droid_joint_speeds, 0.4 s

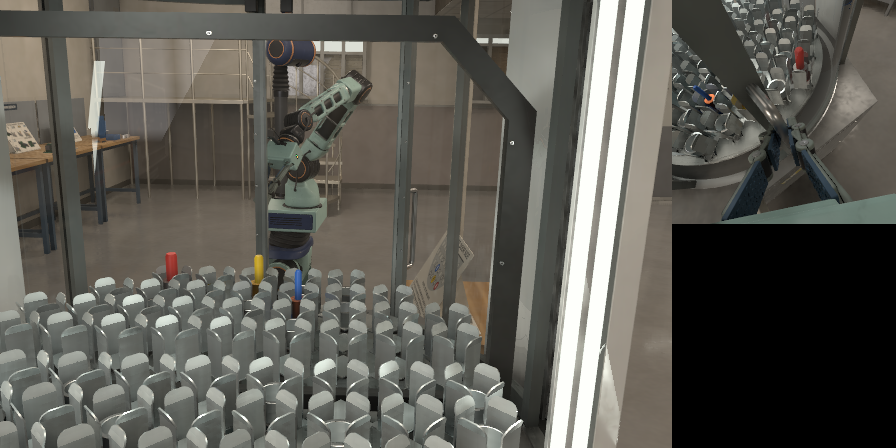R joints 12 36 -89 116 -126 -25 -20, 27 -572 464, -23 -66 -71, -95 32 1, 13. Torso joints 458. Base. Camera 439 -2138 779, -13 96 -23, 99 13 2

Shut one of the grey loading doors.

[0.00, 0.00, 0.00, 0.01, 0.00, 0.01, -0.01, 0.75, 0.000, 0.000, 0.000, 0.000]
